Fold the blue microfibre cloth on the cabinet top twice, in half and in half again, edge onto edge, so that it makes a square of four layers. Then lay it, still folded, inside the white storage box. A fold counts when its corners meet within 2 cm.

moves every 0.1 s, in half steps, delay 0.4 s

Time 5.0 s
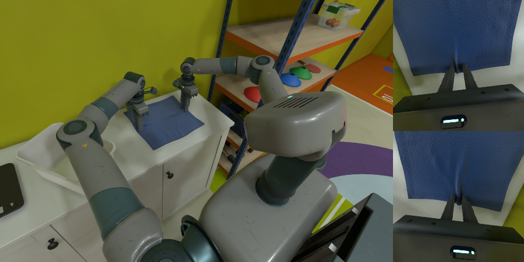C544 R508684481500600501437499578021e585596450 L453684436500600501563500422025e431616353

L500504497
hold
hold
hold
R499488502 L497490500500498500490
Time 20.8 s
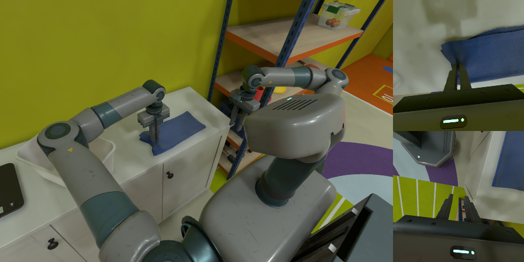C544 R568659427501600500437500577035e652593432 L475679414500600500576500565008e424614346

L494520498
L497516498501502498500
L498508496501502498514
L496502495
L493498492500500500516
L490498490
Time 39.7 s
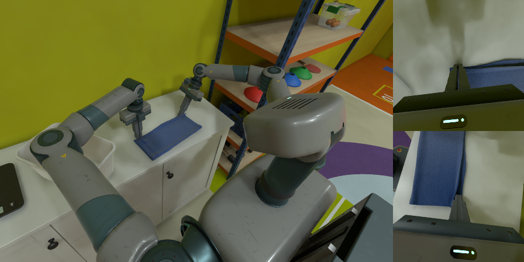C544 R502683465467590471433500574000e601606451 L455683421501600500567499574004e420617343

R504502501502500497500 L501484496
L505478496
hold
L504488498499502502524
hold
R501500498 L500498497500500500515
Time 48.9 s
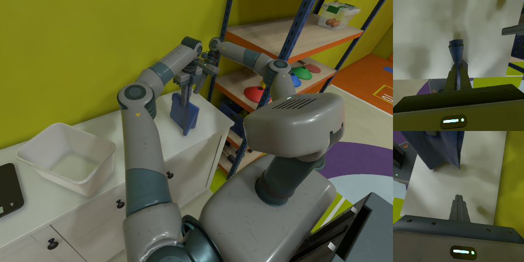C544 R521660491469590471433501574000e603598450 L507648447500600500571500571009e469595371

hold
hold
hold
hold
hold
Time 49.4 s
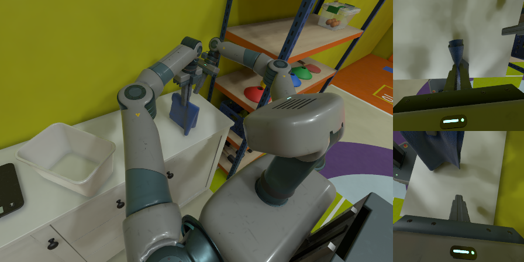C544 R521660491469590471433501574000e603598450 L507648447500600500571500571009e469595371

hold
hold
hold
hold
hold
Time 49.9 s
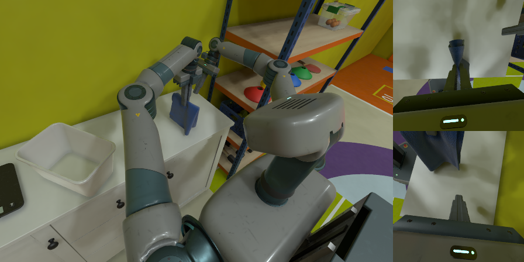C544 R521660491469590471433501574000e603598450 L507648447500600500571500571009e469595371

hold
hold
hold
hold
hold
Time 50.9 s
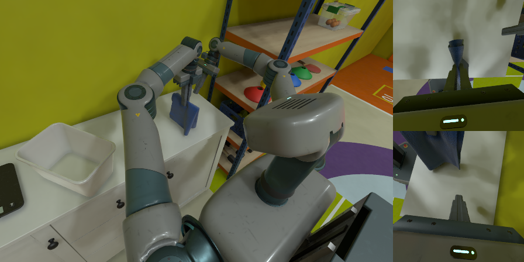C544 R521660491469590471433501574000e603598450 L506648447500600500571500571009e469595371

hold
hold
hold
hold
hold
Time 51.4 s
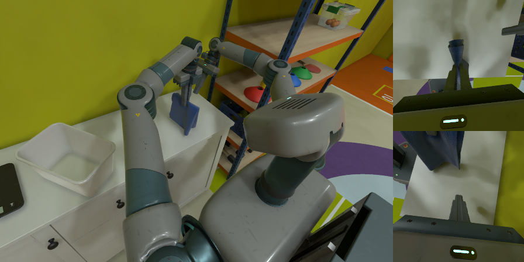C544 R521660491469590471433501574000e603598450 L506648447500600500571500571009e469595371

hold
hold
hold
hold
L491508489502500497500
L479520477505500494500
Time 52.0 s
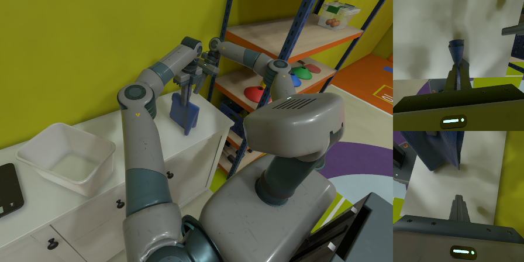C544 R521660491469590471433501574000e603598450 L506648447500600500571500571009e469595371

L464534464511500488500
L454540451516500482500
L447540444521500478500e351554433
L445536440523500475500e349562419
L444534437524500473500
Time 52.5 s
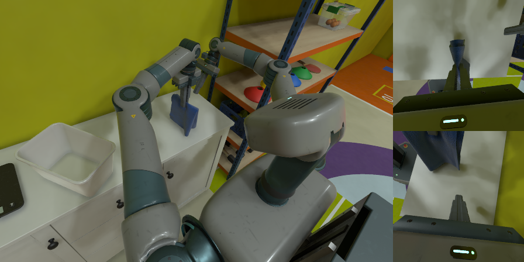C544 R521660491469590471433501574000e603598450 L505650445502600501571498571009e466596370

L444532437526500472500
L443536439524500473500
L444538441524500473500
L445542443524500473500
L447546444524500473500
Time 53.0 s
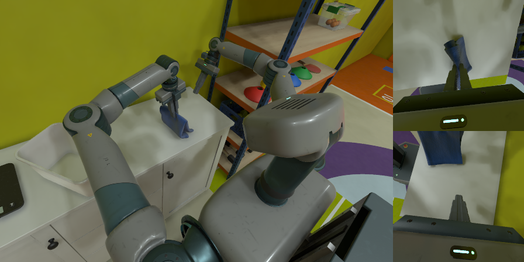C544 R521660491469590471433501574000e603598450 L494658435516597517569477569009e437606357

L449548445526500472500
L449548445523500475500
L445548443506502495500
L442546440484502515500e479492467
L445538443468502534500
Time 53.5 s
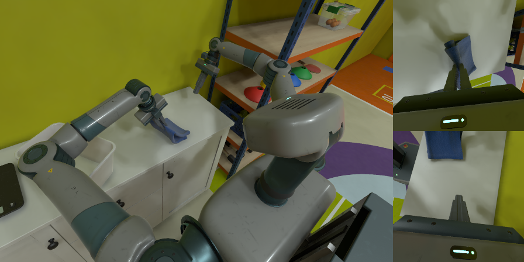C544 R521660491469590471433501574000e603598450 L483667423533589533562453563009e415623335

L451530449463500537500
L464518464472500529500
L479508477483500517519
hold
L499500494498500503509
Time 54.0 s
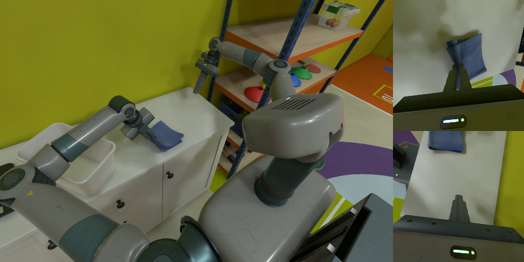C544 R521660491469590471433501574000e603598450 L472676412530591530564458564009e406630321

hold
L500496497500498500504
L495480494499498502500
L490460490498500503521
L489444487
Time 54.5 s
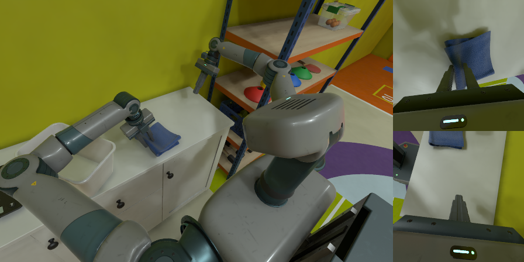C544 R521660491469590471433501574000e603598450 L469678409521596520568471568030e408625325

L489442487
L493458490
hold
hold
L500496497
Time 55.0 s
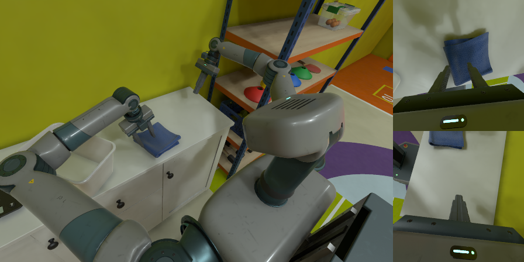C544 R521660491469590471433501574000e603598450 L467672408520596519568472568055e407622325

hold
hold
R495500479501498498500
R491504459502498497510
R482508433505496496508
R478510412505496496500
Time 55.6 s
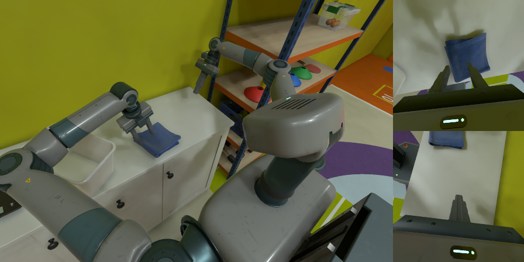C544 R521660491469590471433501574000e603598450 L467668407519596519568473568055e407619324

R473512398505496496505
R472514393506496495509
R471514390506496495500e507488498
R470514389505494494504e500486497
R471516390505494494500e491486499
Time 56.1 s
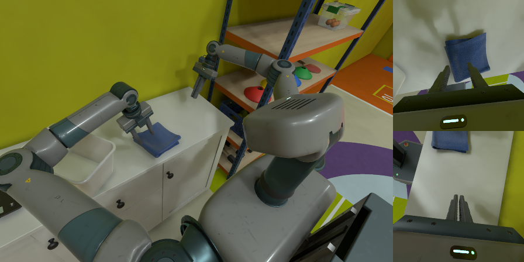C544 R518662481471592473431500573006e607597450 L467668407519596519568473568055e407619324

R471516390505496494504e484490501
R470516392506496495500e477486501
R471516390505496496505
R471516390504494495500
R471514390504494495504
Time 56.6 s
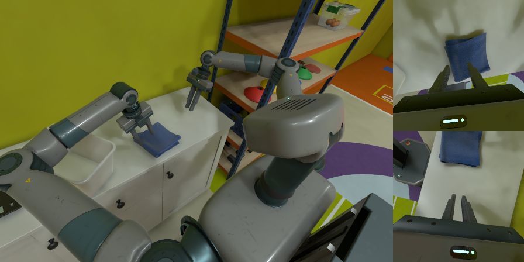C544 R512666459476594476429500570023e610595449 L467668407520596519568473568055e407619325

R470514392505494494500
R471514394506496495500
R476512408506496495500e446482500
R482510427e454484499
R490506453
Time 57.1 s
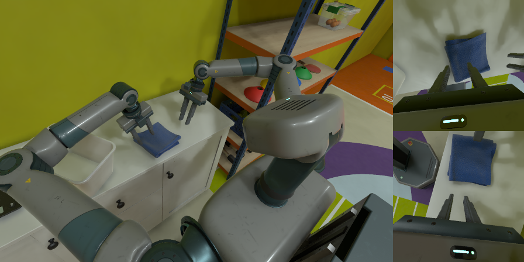C544 R506669437480596479427500568032e605592449 L467668407519596519568473568055e407619325

R495502476500498500503
hold
R500498497500500500500
hold
hold
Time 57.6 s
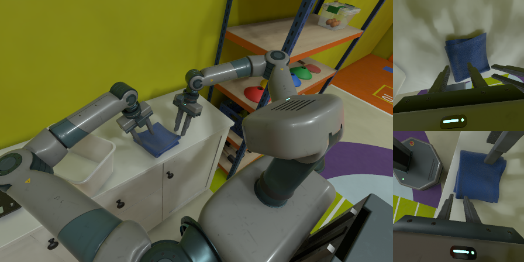C544 R502672422484597482425500567033e596588449 L467668407520596519568473568055e407619325

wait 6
R500516500
R500532500
R500542500
R500542497498500499500
R500536497
R500532497
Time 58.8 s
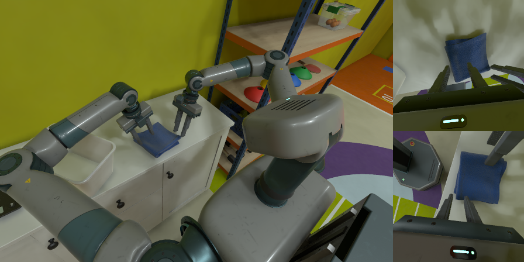C544 R502672422483597482425500566035e595588449 L467668407519596519568473568055e407619325

R500522497
hold
hold
hold
hold
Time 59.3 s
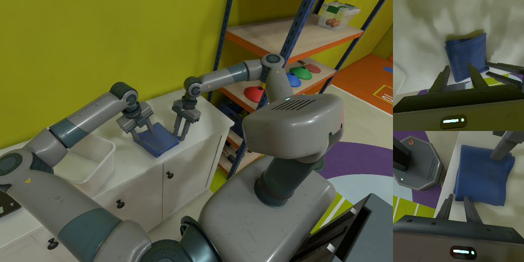C544 R502681422484597481425501566035e593593450 L467668407519596519568473568055e407619325

hold
R497500500500502500492
R496500502
R494500505500500500490
R494500505
R492500504502498501492
R492500504
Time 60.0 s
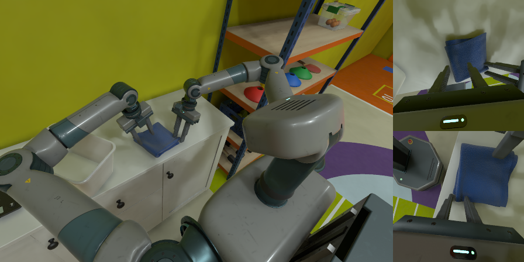C544 R502682422484597481425501567030e593594450 L467668407519596519568473568055e407619325

R492500504500500500494
R495500504500502500494
R496500502
hold
hold
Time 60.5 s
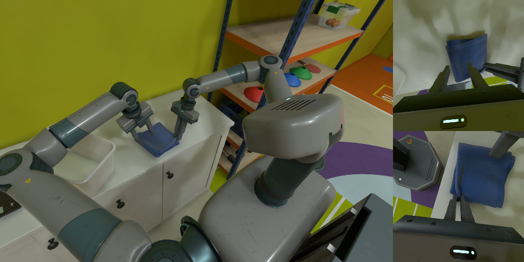C544 R500682423484597481425500566012e592594450 L467668407519596519568473568055e407619325

R500502497500498500500
hold
hold
hold
R499484494
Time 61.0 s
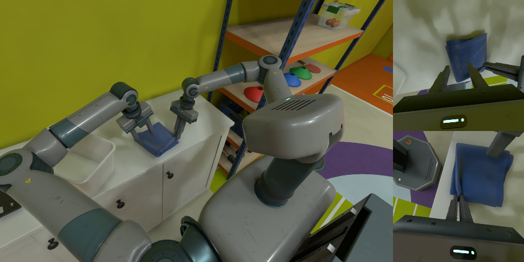C544 R499683424483597481426500567007e592595450 L467668407519596519568473568055e407619325

R495472489503502500500
R489462477503504500500
R486462468502506501500
R484466461500506500500
R484472461500506500500
R487482471
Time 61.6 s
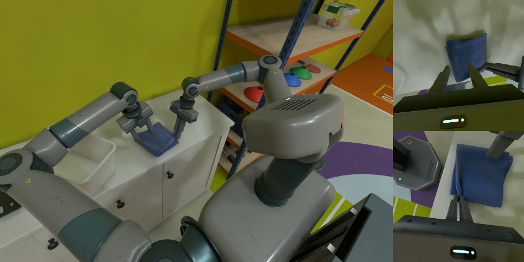C544 R499681423484597481425500566007e591594450 L467668407519596519568473568055e407619325

hold
R498496493500502500500
hold
hold
hold
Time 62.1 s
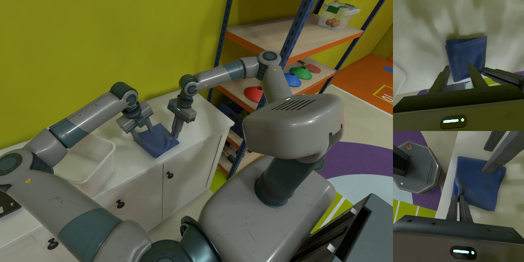C544 R496675417483597483428500569007e588590449 L467668407519596519568473568055e407619325

R498506496499502502500
R498512496499504502500
R501518498
R505518504
R510514510
R513510512e513504502
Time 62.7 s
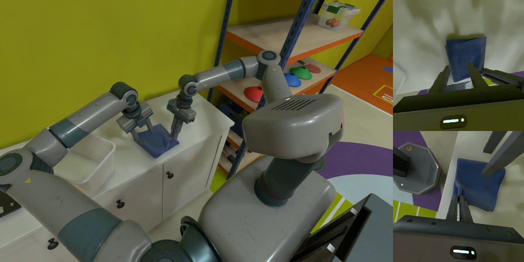C544 R496675416483597483428500570007e587590449 L467668407519596519568473568055e407619325

R515504506
R515500496502502501519
R515498486
R515498483500502500523
R509498487500500500500
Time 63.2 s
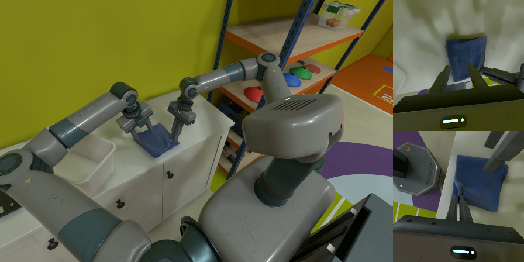C544 R497679417482597482429500571007e589592449 L467668407520596519568473568055e407619325

R506496495
R507482500
R511466505499498502500
R514452518
R518448533496500502500
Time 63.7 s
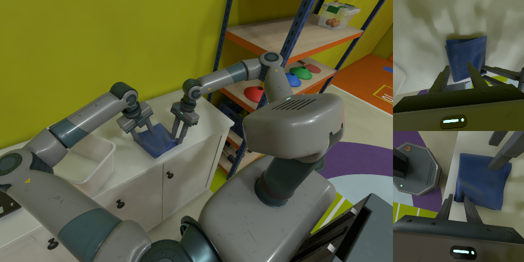C544 R499679416482597483430500572036e591591449 L467668407520596519568473568055e407619325

R517454557494500505500
R518468580491500509500
R518478597490500510500
R518484605490500510500e546530501
R516484606490500510500e534524500
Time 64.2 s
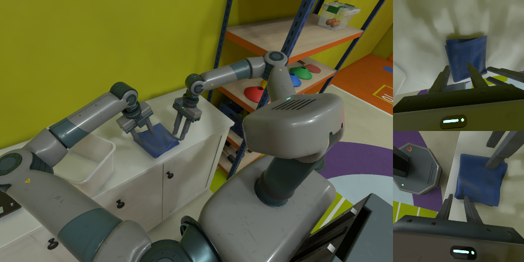C544 R501673419481596482430499571036e595589449 L467668407520596519568473568055e407619325

R516486603490500510500e524522501
R512486588493500510500
R511488570495500506500
R507492542
hold
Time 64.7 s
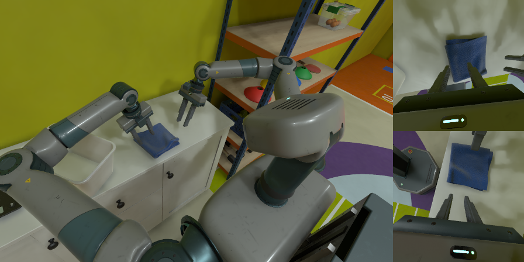C544 R505668438475594475430500571036e606594449 L467668407519596519568473568055e407619325

hold
hold
hold
R512496511499502502500 L505500506498500503503
R524496528496500505500 L513502517492500507508
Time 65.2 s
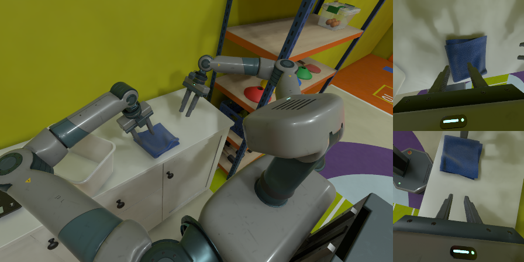C544 R507666451471591471429500571036e609596449 L467668407519596519568473568055e407619325

R544494552492500507500 L524504532489502512500
R558494570491500509500 L530506544485502517506
R567492578490500510500 L534506552484504518500
R570492581490502510500 L534508552483504520505
R569492582490500510500e524516495 L534506552483504520500
R570492584491500509500 L534506552482502521506
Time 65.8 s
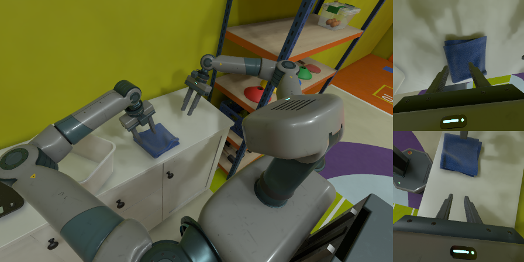C544 R510666455469590470430500571036e612598449 L468669409517597516569477569063e410618329

R569492582491500509500 L532506548483502520500
R568492580491500509500 L530504544483502520500e595472577
R558492567494500508500 L522506534487502518500
R543492549495500506500 L515506523491502513500
R524494528 L510512517
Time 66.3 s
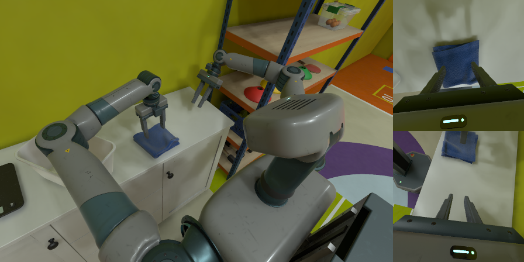C544 R524665472463585463430500571036e619602448 L475671420504600503573495569080e425613348

L508518513498500503503
L507526510
L505530506
R501498498 L504532501
L501532498
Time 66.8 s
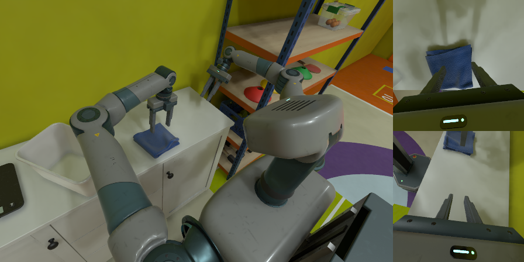C544 R535664486458581459430500571036e619605448 L479672428493600493573509567080e440609359

L500532497
L500530497
L500522497
hold
hold
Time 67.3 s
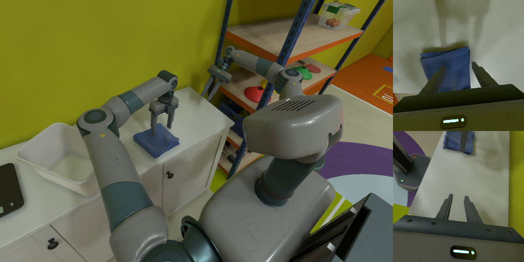C544 R535664486458581459430500571036e618605448 L481679430493599493573510567083e442613361

hold
hold
hold
L500500497501502498495
L499500494503502500491
L498500493
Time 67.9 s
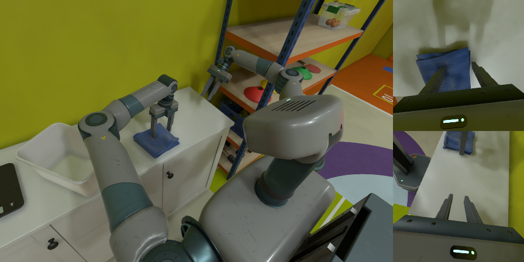C544 R535664486458581459430500571036e618605448 L480683430492599493573510567083e442615361

L496500492503500500495
L495500494
L495500494501500498496
L495500494
L495500494
hold
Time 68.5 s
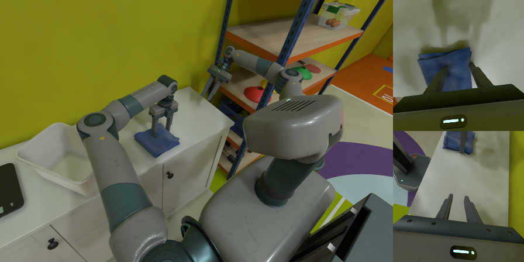C544 R535664486458581459430500571036e618605448 L480683429492599494574510567069e441615360

hold
hold
hold
L498486496
L498470496498500499490
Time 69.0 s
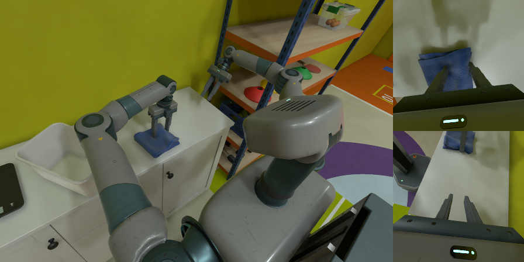C544 R535664486458581459430500571036e618605448 L479683428493600494574510567065e440615359

L501456498496500502490
L509452501491498509490
L520460507483498517470
L529474511476496527460e620458563
L533484516472496532460
L533486516472496532460
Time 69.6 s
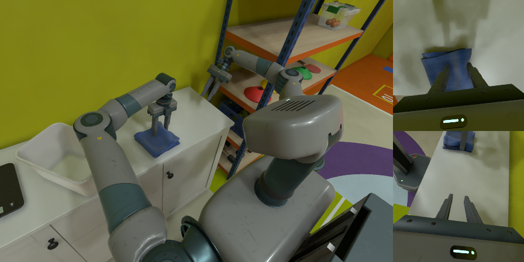C544 R535664486459581459430500571036e618605448 L479679428493599493574510567055e440613360

L523490509481498523466
hold
hold
hold
hold
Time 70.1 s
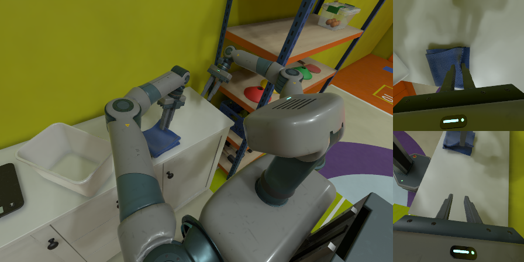C544 R535664486458581459430500571036e618605448 L484674431477595477569532565015e461607370

hold
hold
hold
hold
L504512501509506491510
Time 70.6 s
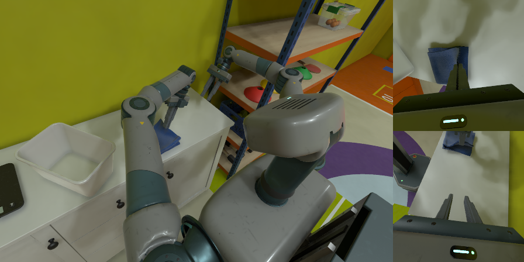C544 R535664486459581459430500571036e618605448 L485673432472592473567539564002e469607373

L510522503516510485533
L510528503520510480500
L509526501517506480506
L504524501513502485500
L503524500508500489500
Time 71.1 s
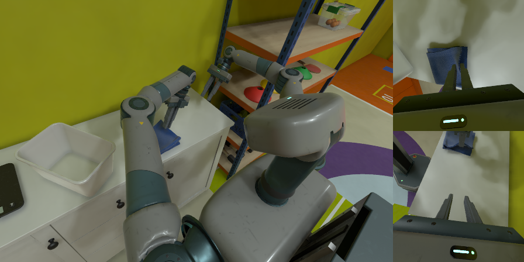C544 R535664486458581459430500571036e618605448 L486674432474593475568536563027e468607372

L501524498506500492500
L501522498505500494500
L500514497
hold
L500502497
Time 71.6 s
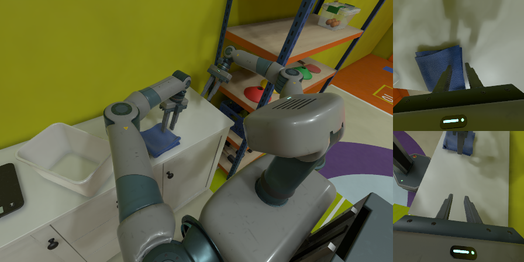C544 R535664486458581459430500571036e618605448 L487680433483597485574522564042e457610369

hold
hold
L498500496500502500496
L495500494500502500489
L493500492
L491500491500500500490
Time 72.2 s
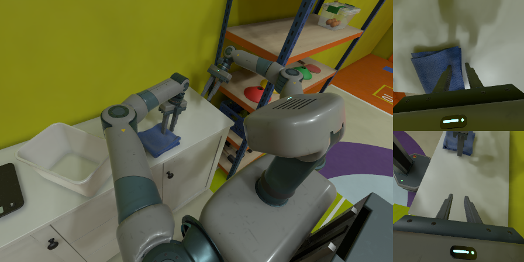C544 R535664486458581459430500571036e618605448 L487683433485598487574520564042e455612368

L490500490504498498500
L491498491506498495495
L490498490509500491500e463500483
L490498490508500489492
L490498490508502489492
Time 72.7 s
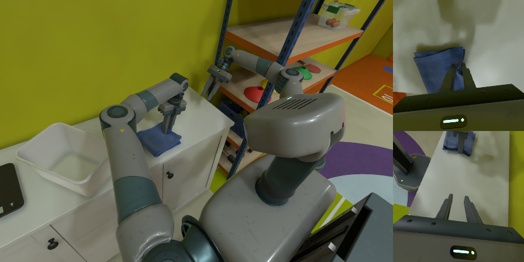C544 R535664486458581459430500571036e618605448 L487682433485598487574520564021e454612367

L493500490507502490500
hold
hold
hold
hold
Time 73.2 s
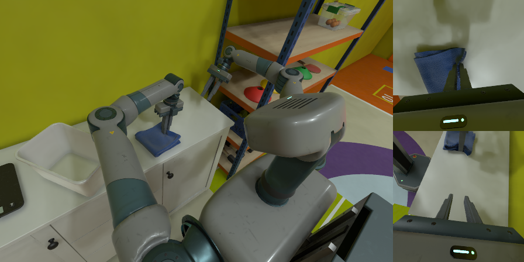C544 R535664486458581459430500571036e618605448 L485682431491599492575512565009e448612364

L498490493498498503500
L494478491494498505500
L493462490491498509500
L493454490490500510500
L493452492489500512500
L496456492492500511500
